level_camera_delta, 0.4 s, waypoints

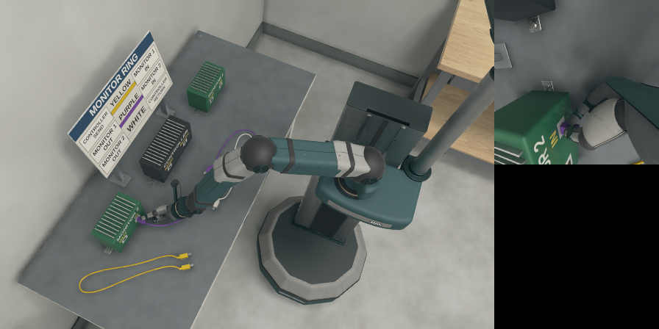R -315 1406 503, -97 11 -22, 8 98 18, 0, tips 14 38 123, 17 56 125, 7 45 63. Base. Camera 1454, 3 89 46, 100 -3 0

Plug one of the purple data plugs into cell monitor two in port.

R502500496500499500500t502509497i500492497m500500500 B500500501
